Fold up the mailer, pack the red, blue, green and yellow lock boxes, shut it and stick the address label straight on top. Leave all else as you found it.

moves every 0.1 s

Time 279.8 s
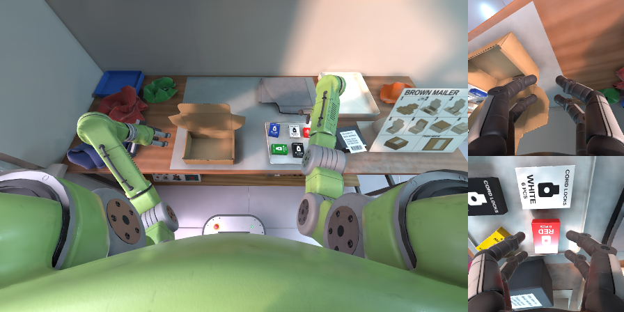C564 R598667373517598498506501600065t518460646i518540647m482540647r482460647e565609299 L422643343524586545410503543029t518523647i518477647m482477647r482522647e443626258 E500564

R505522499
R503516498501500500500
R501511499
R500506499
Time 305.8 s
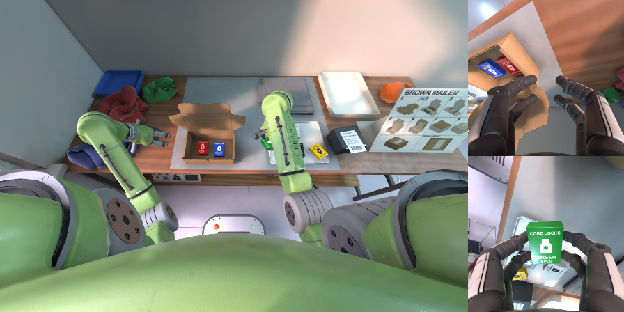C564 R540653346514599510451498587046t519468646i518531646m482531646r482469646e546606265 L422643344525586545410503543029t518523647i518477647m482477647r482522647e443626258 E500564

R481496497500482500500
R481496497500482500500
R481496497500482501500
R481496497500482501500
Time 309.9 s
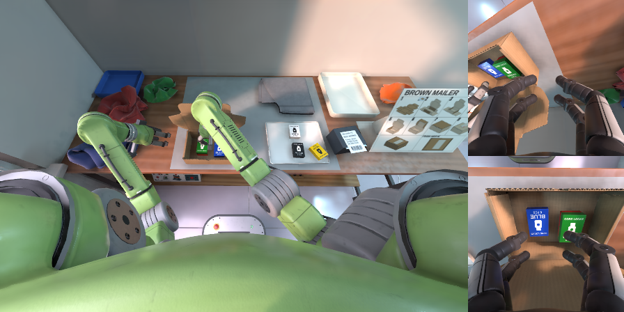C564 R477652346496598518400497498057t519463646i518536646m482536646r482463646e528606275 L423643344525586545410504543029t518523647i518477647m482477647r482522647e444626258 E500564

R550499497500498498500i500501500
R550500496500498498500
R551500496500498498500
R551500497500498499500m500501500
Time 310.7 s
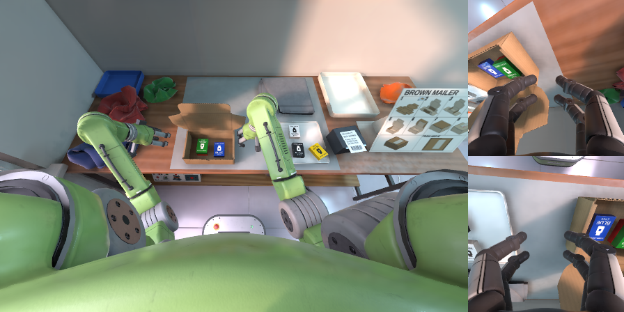C564 R518652345497598517400499491059t519462646i518537646m482537646r482462646e544610263 L422643344525586545410504543029t518523647i518477647m482477647r482522647e443626259 E500564

R550501498500493499500i500501500m500501500
R549502499500492499500
R549503499500491499500
R549503500500491499500
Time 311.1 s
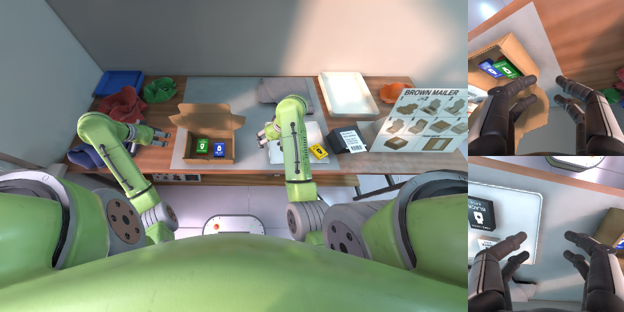C564 R538652344495598517402499480059t519462646i518537646m482538646r482462646e548611260 L422643344525586545410504543029t518523647i518477647m482477647r482522647e443626259 E500564

R549503500500491499500
R548502500501491499500
R549502499500490499500t500499500i500501500r500499500
R549502499500490499500
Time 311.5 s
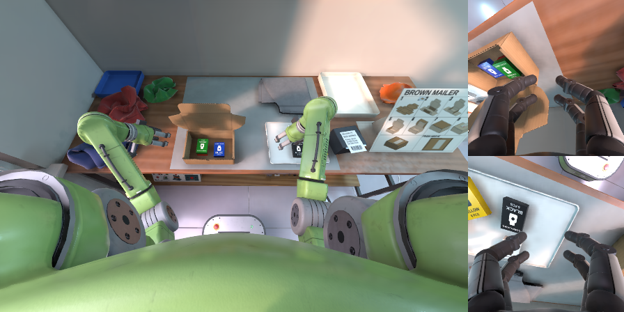C564 R562654345493598516407499465060t519462646i518538646m482538646r482462646e552613262 L422643344525586545410503543029t518523647i518477647m482477647r482522647e443626259 E500564

R549502499500491499500
R550502499500491499500
R549502500501491499500
R549504500501491499500
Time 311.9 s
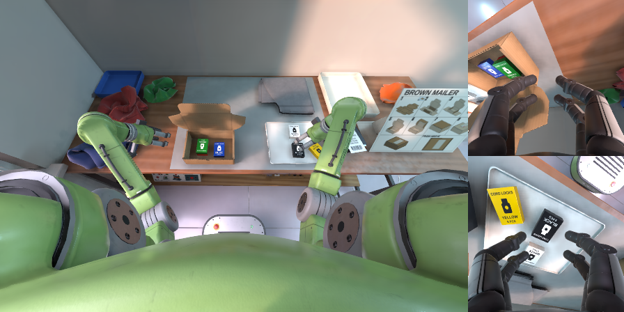C564 R582655345491598515412499452061t519461646i518538646m482538646r482462646e558613267 L422643344525586545410503543029t518523647i518477647m482477647r482522647e443626258 E500564

R546507500500492499500
R538513501500495499500
R527519502500497499500
R517519502
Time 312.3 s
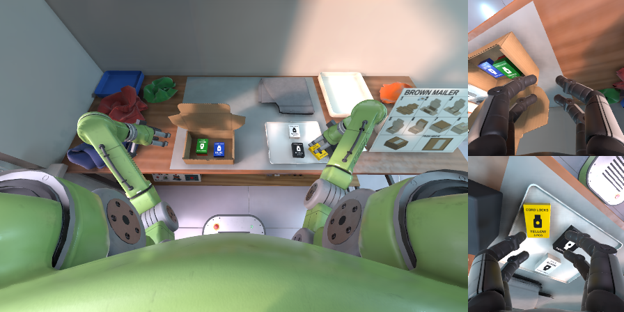C564 R598660345489598514417499444061t519461646i518538646m482538646r482462646e565614273 L422643344525586545410503543029t518523647i518477647m482477647r482522647e443626258 E500564

R510515502
R504508500
R501503499
hold
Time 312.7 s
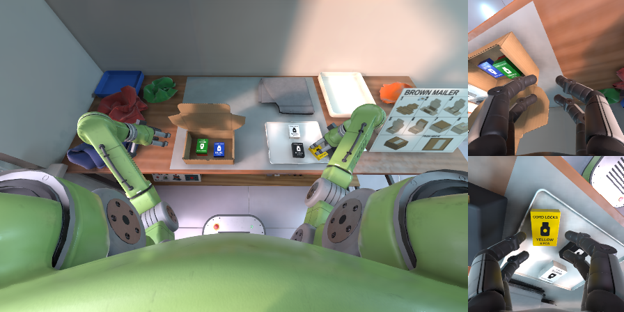C564 R601665346490598514417499444061t519461646i518538646m482538646r482462646e566616274 L422643344524586545410503543029t518523647i518477647m482477647r482522647e443626258 E500564

Re500514501
Re500514501
hold
hold
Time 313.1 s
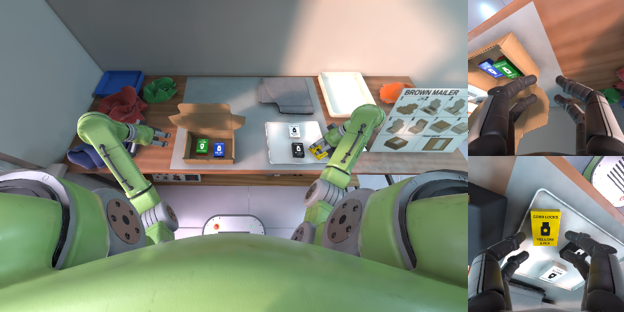C564 R601665346490598514417500444061t519461646i518538646m482538646r482462646e566618274 L422643344524586545410503543029t518523647i518477647m482477647r482522647e443626258 E500564

R500507498500503500500
R500516498500505500500r500501500
R501520498500504500500t500504500i500494500m500494500r500506500
R501518500t500502500i500498500m500499500r500502500
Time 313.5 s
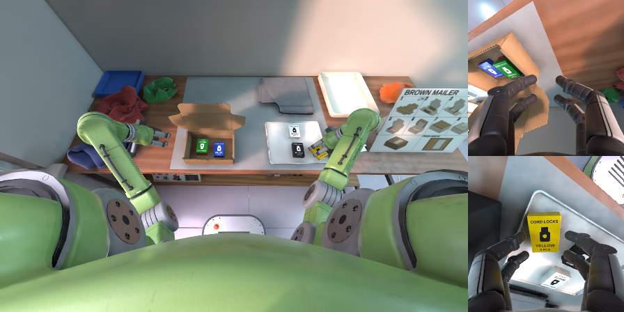C564 R602670346491599514415500448060t519462646i518538646m482537646r482463646e566620273 L422643344525586545410503543029t518523647i518477647m482477647r482522647e443626258 E500564

R501514500t500504500i500495500m500495500r500505500
R500508500t500500501i500501500m500501500r500499500
R500503499
Rt500498500
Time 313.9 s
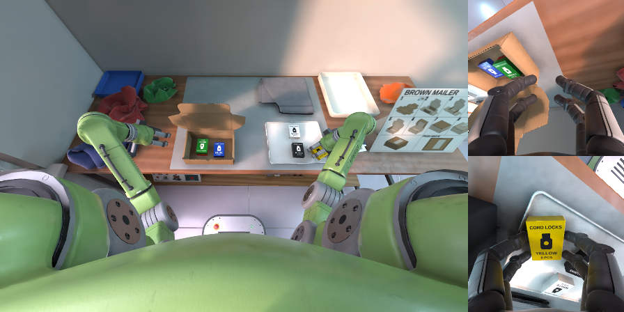C564 R602674346491598515414500448054t519465647i518535646m482535646r482465646e566622273 L422643344525586545410503543029t518523647i518477647m482477647r482522647e443626258 E500564

Ri500502501
Rt500503500i500498501m500498501r500503501
Rt500505500i500496500m500495500r500505500
Ri500496500
Rt500505500i500495500m500495500r500505500
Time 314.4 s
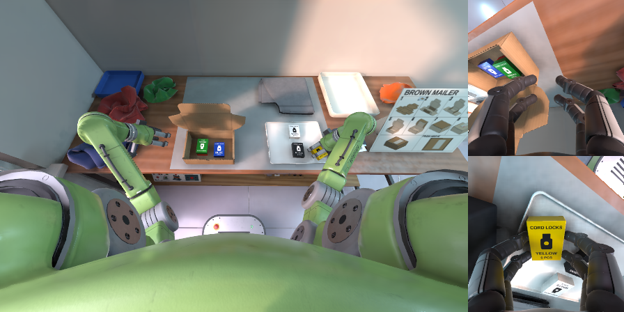C564 R602674346491599515414500448051t519468647i518534646m482533647r482467647e566622274 L422643344525586545410503543029t518523647i518477647m482477647r482522647e443626259 E500564

R499501499t500501500i500500501m500499500r500501500
Rt500505499i500493499m500493499r500507499
Rt500509498i500487498m500486497r500513497
R499500499t500512496i500482496m500481495r500518495
R499492499t500512497m500482496
R497481499
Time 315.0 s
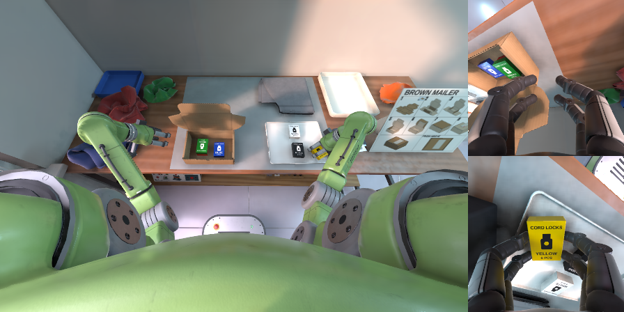C564 R601672346491599514414500448046t519470646i518532646m482532646r482469646e565621273 L422643344524586545410503543029t518523647i518477647m482477647r482522647e443626258 E500564

R493466498r500516496
R487459497500501500500
R474464498500504500500e490491495
R461475498500507500500
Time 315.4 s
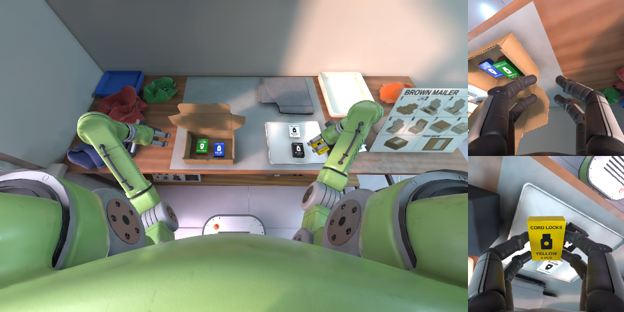C564 R594658345492598516412501452046t519470646i518532646m482531646r482469646e563617272 L422643344524586545410503543029t518523647i518477647m482477647r482522647e443626258 E500564

R453485498500509501500
R450491498500509501500
R450495498499509501500
R450496498499509501500
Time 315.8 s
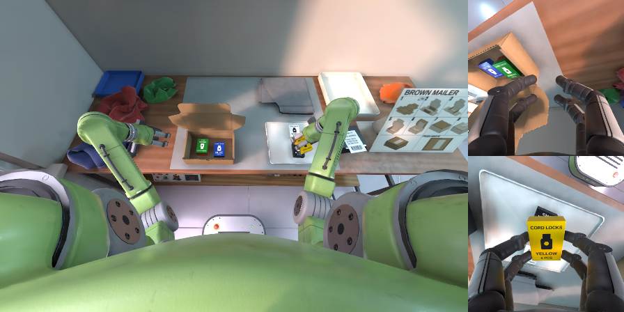C564 R573654345494599516407501464046t519470646i518532646m482531646r482469646e555616266 L422643344524586545410503543029t518523647i518477647m482477647r482522647e443626258 E500564

R450495498500510501500
R451495498500510501500
R450494499500509501500
R449494499500509501500
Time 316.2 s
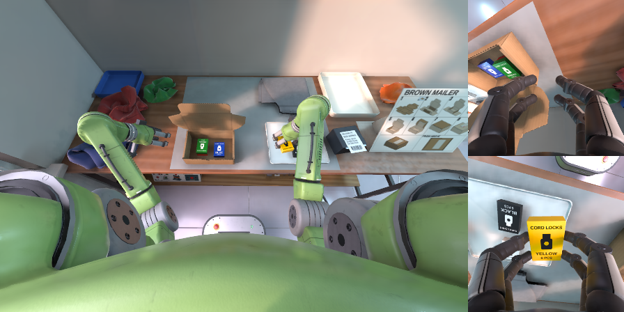C564 R555653345497598517403501476046t519470646i518532646m482531646r482469646e550615261 L422643344524586545410503543029t518523647i518477647m482477647r482522647e443626259 E500564

R450495499500509501500
R450496498500509501500
R450495499500509501500
R450496499500508501500
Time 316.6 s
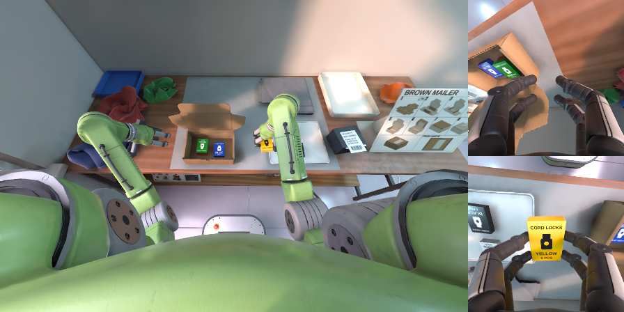C564 R531650344499598518400501491046t519470646i518532646m482531646r482469646e547612261 L422643344524586545410503543029t518523647i518477647m482477647r482522647e443626259 E500564

R451496500500506501500
R451497501500505501500
R451498502500504501500
R451500502500503501500
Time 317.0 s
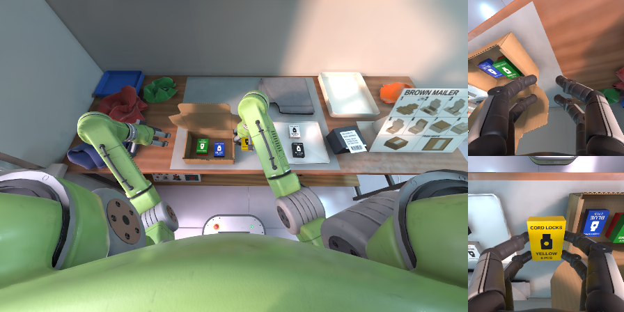C564 R511650345501598517400501498046t519470646i518532646m482531646r482469646e542610266 L422643344524586545410503543029t518523647i518477647m482477647r482522647e443626259 E500564

R451501503
R452501504
R452501503500500501500
R453503503501501501500
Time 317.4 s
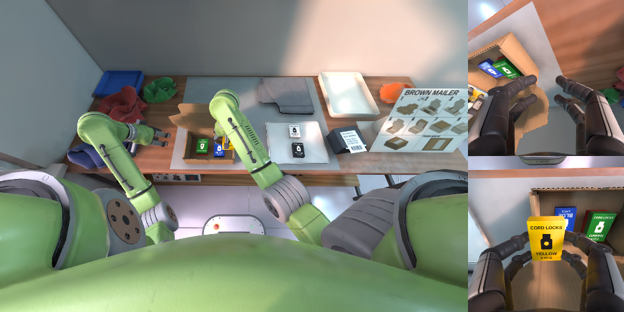C564 R493651346501599517400501499046t519470646i518532646m482531646r482469646e533607273 L422643344524586545410503542029t518523647i518477647m482477647r482522647e443626258 E500564

R461514503
R473527503
R486534502500500501500
R497533501
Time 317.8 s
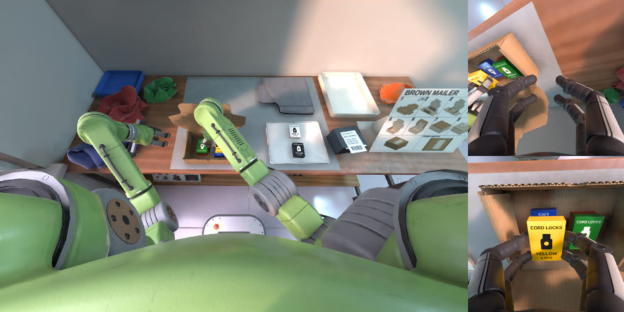C564 R480662348501599517400501501046t519470646i518532646m482531646r482469646e527609277 L423643344525586545410503543029t518523647i518477647m482477647r482522647e444626258 E500564

R502527500
R503520499
R501510499
R501503499
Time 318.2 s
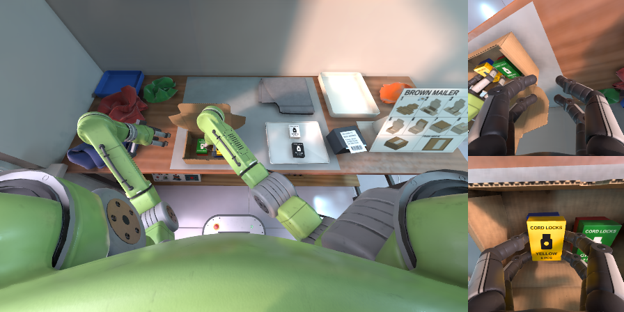C564 R480669348500599517400500500046t519470646i518532646m482531646r482469646e527612276 L422643344525586545410503543029t518523647i518477647m482477647r482522647e443626258 E500564

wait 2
Rt500508498i500488497m500487497r500512497
Rt500503499i500496499m500496499r500504499
Rt500499500i500501500m500501500r500499500
Rt500499500i500501500m500501500r500499500
Rt500498500i500502500m500502500r500498500
Rt500498500i500502500m500502500r500498500
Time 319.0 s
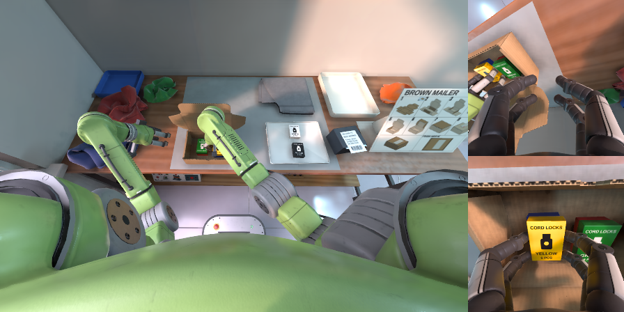C564 R480669348500598517400500500050t519468646i518534646m482534646r482467646e527612276 L422643344525586545410504543029t518523647i518477647m482477647r482522647e444626258 E500564

Rt500497500i500503500m500503500r500497500
hold
Rt500498500i500501500
Rt500498500
hold
Rr500499500
R501498499
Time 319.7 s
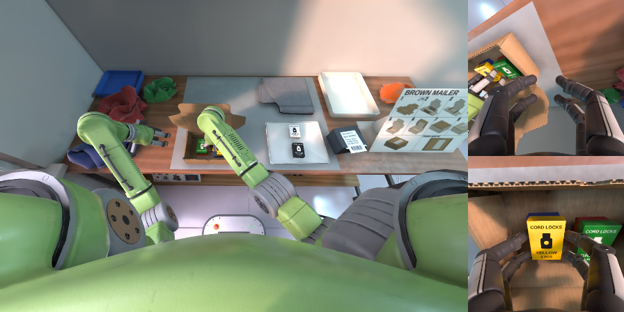C564 R480669348500598517400500500057t519464646i518536646m482536646r482465646e527612276 L422643344525586545410504543029t518523647i518477647m482477647r482522647e444626258 E500564

R501491499
R500483498501499500500t500502500i500498500m500497500r500502500
R499478497503495501500t500503500i500495500m500495500r500505500
R499480496506491502500t500510499i500486498m500486498r500514498
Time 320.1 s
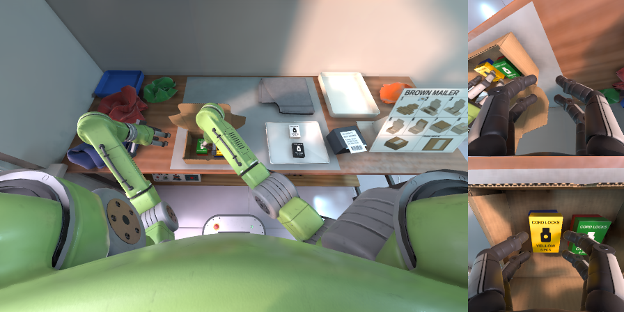C564 R480663348499598519400500497054t519465646i518535646m482534646r482466646e528611275 L422643344525586545410504543029t518523647i518477647m482477647r482522647e444626258 E500564

R499486496508488503500t500504500i500496500m500497500r500504500
R498492496509487504500t500504501i500496501m500496501r500504501
R498495497509486504500t500503501i500498501m500498501r500502501
R499496498509485503500
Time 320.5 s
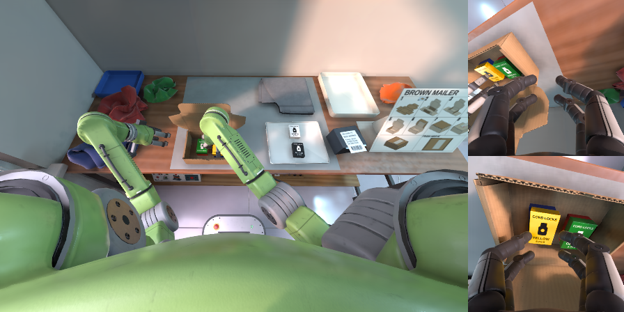C564 R478659347489595530402496478041t519471647i518528646m482528647r482472646e532614269 L422643344525586545410504543029t518523647i518477647m482477647r482522647e443626259 E500564

R500499498509485503500t500505500i500495500m500495500r500505500
R501501498510486504500t500507500i500493500m500495500r500507500
R502501498510486504500t500505500i500496500m500495500r500504500
R502501498510486504500t500507500i500494500m500493500r500506500
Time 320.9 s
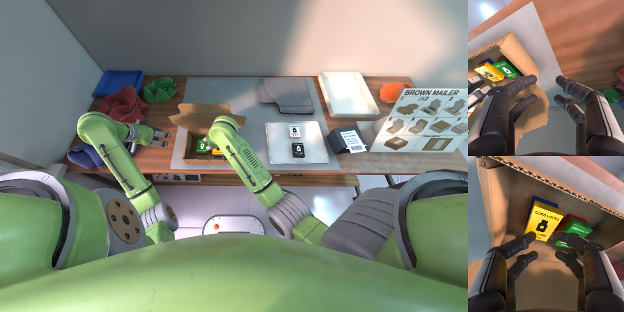C564 R478659346477589539409496458028t519478647i518522646m482522647r482479646e538619262 L422643344525586545410504543029t518523647i518477647m482477647r482522647e443626258 E500564

R501502498509486504500t500505500i500494500m500490500
R502502499509486504500t500505500i500496500m500495500r500504500
R502502499508487503500t500505500i500495500m500495500r500504500
R501502499507490503500t500505500i500495500m500495500r500504500
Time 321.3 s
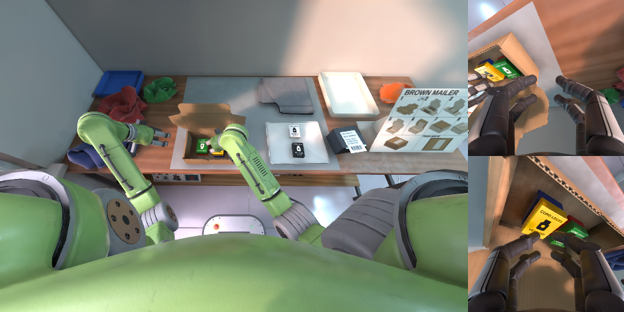C564 R478659346466583544419497442018t519484647i518517646m482515647r482482646e543623257 L422643344525586545410504543029t518523647i518477647m482477647r482522647e443626259 E500564

R501500499506492502500t500505500m500495500r500504500
R501501499504494501500t500505500i500495500m500495500r500504500
R501500499502497501500t500505500i500495500m500495500r500504500
Rt500505500i500495500m500495500r500504500
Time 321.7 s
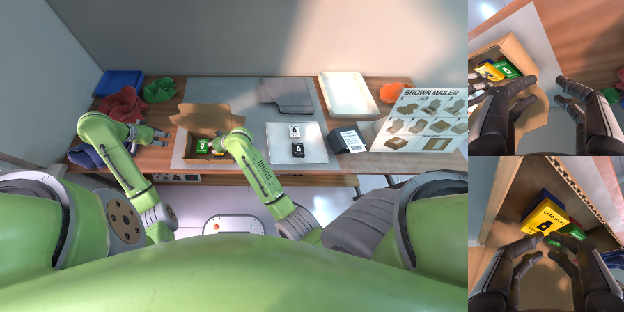C564 R478660346459579546426500433006t519490647i518512646m482510647r482487646e545624255 L422643344525586545410503543029t518523647i518477647m482477647r482522647e443626259 E500564

Rt500505500i500495500m500494500r500505500
Ri500495500r500505500
Ri500495500r500505500
R501499500r500505500 L502499499 B500501500
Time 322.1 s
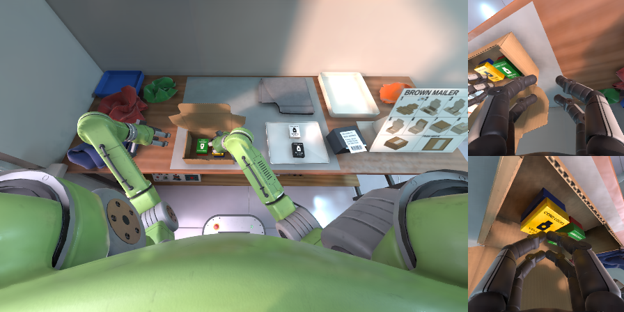C564 R478660346459579546426500433000t519494647i518507647m482506647r482492647e545624254 L422643344525586545410503543029t518523647i518477647m482477647r482522647e443626259 E500564

R503499500t500508497i500490496m500490495r500509496 L503499500 B499502500
R504499500t500514493i500482490m500481490r500517491 L504499501 B499504500
R506499500t500518491i500476486m500475486r500523487 L506500501 B498506500
R507499501t500519489i500473484m500473484r500525485 L507500501 B498507500
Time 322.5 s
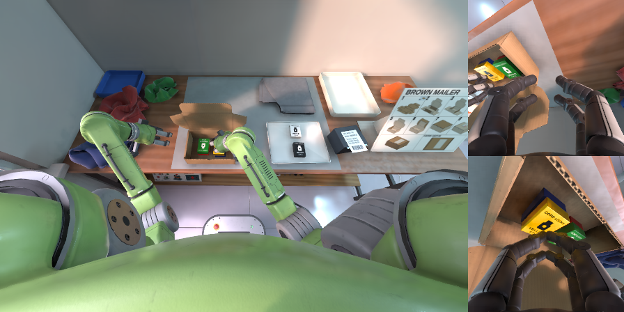C564 R479660347459579546426500433000t519496647i518506647m482504647r482494646e545624254 L424643344524586545410503543029t518523647i518477647m482477647r482522647e443626258 E500564

R508500502t500520488i500471482m500472482r500527483 L508500501 B497508500
R510500503t500519489i500473483m500473483r500526484 L510499502 B497510500
R512500503t500521488i500470481m500471481r500528482 L512499503 B496511500
R513499503t500521487i500469480m500470480r500529482 L513499503 B496512500
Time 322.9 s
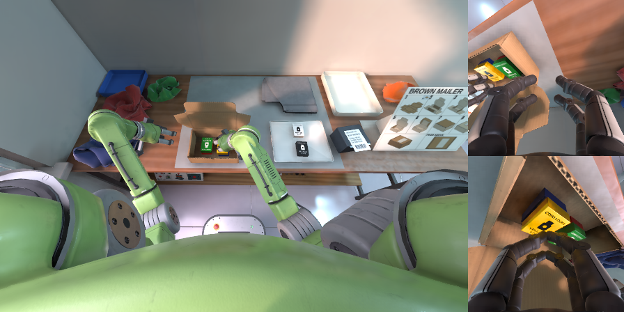C564 R484660348459579546426500433000t519496646i518506647m482504646r482494646e546624254 L429643346524586545410503542029t518523647i518477647m482477647r482522647e445627258 E500564

R513499503 L513499503 B495513500
R514499504 L514499504 B495515500
R514500505t500522487m500469479r500530481 L515499504 B495515500
R515500505 L515499504 B495516500
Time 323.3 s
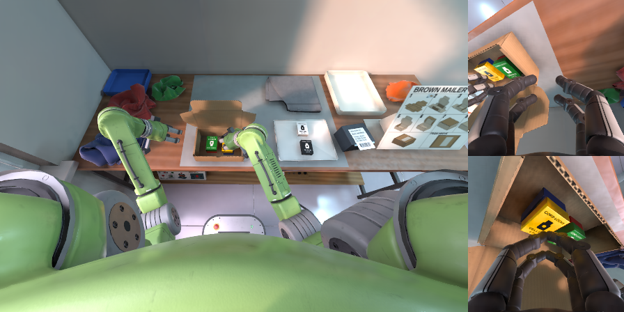C564 R490660351459579546426500433000t519497646i518506647m482504646r482494646e547624254 L435643348524586545410503543029t518523647i518477647m482477647r482522647e446627259 E500564

R516500505 L516500505 B495516500
R517499504t500521487m500470480r500529481 L517499505 B494516500
R517499504 L517499504 B494516500
R516499504t500522487m500469479r500530481 L516499504 B495516500
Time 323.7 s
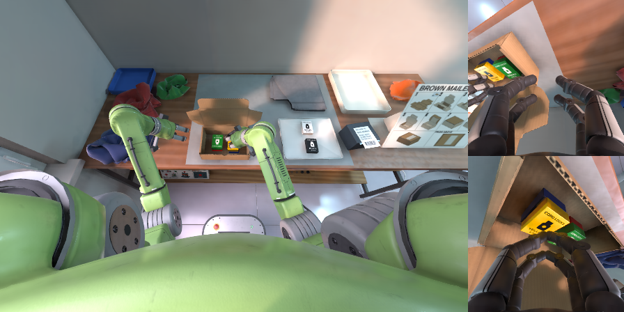C564 R497660353459579546426500433000t519496646i518506647m482504646r482494646e548624253 L441643350524586545410503543029t518523647i518477647m482477647r482522647e447627259 E500564

R516499504 L516499504 B495516500
R516500505 L515500505 B495515500
R515500505t500521487r500529481 L515500504 B495515500
R514499504 L514499503 B495514500
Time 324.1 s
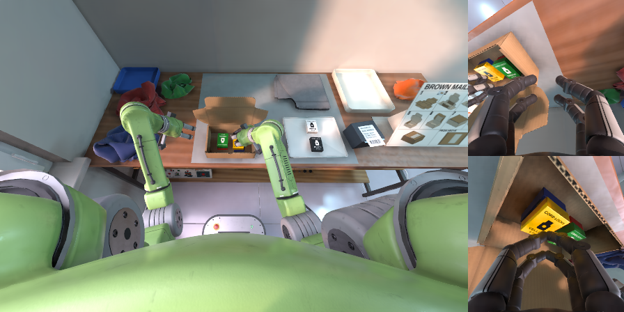C564 R503660355459579546426500433000t519496646i518506647m482504646r482494646e548624253 L448643352524586545410503542029t518523647i518477647m482477647r482522647e448627259 E500564

R513499503t500522487r500530481 L513498503 B495513500
R512499503 L512498503 B496512500
R511499503 L512499503 B497511500
R510500503t500521487r500529481 L510500503 B497510500
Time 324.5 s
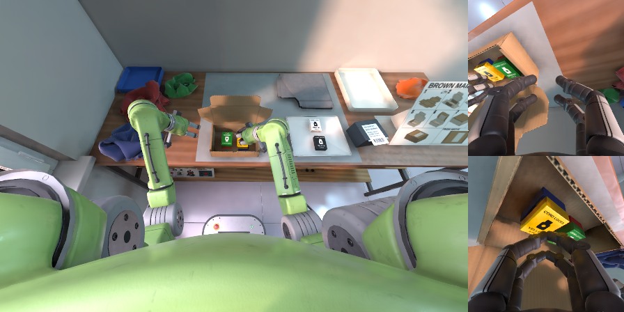C564 R508660357459579546426500433000t519497646i518506647m482504646r482494646e548624254 L452643354524586545410503542029t518523647i518477647m482477647r482522647e448627260 E500564

R508500502 L509500502 B497508500
R507500501t500522487r500530481 L507499501 B498506500
R506499500 L505499500 B498505500
R505499500 L504499500 B499504500
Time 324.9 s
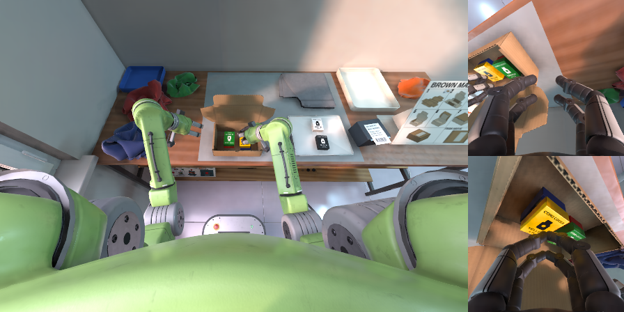C564 R511660357459579546426500433000t519497646i518506647m482504646r482494646e548624254 L455643355524586545410503543029t518523647i518477647m482477647r482522647e449627261 E500564

Rt500521487r500529481 L503499499
hold
Rt500522487r500530481 L501500500
hold
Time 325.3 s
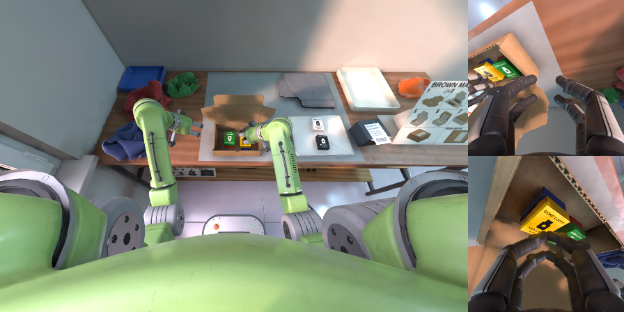C564 R511660358459579546426500433000t519497646i518506647m482504646r482494646e548624254 L455643355524586545410503543029t518523647i518477647m482477647r482522647e448627260 E500564

hold
Rt500521487r500529481
hold
Rt500522487r500530481
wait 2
R500501499t500528480i500460469m500461469r500538471 L500497499498498499500
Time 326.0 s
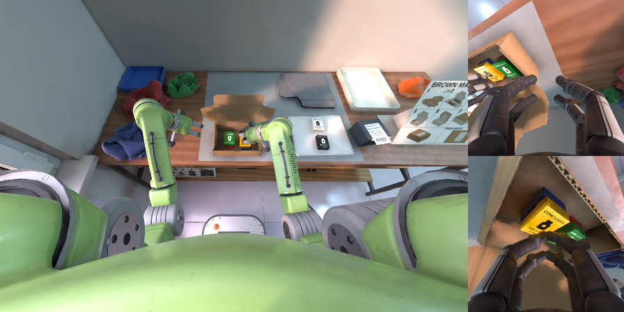C564 R511660358459579546426500433000t519497646i518506647m482504646r482494646e548624254 L455643355525586545409504542029t518523647i518477647m482477647r482522647e448627260 E500564

R500503499t500530479i500458467m500459467r500540469 L499495500495496497500
R500505499t500530478i500458465m500458465r500541467 L498492501492493494500
R500505498r500541468 L498490501489490492500
R500504498 L498489501487489492500
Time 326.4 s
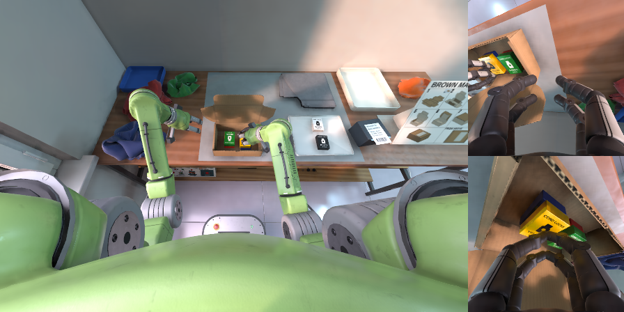C564 R511662357459579546426500433000t519497646i518506646m482503646r482494646e548625254 L455639355528589537406517530029t518523647i518477647m482477647r482522647e447623265 E500564

R500504498 L498489501487489492500
R500504499 L498489501488489492500
R500503499 L498489501488489491500
R500504499i500458466 L498489502488490491500
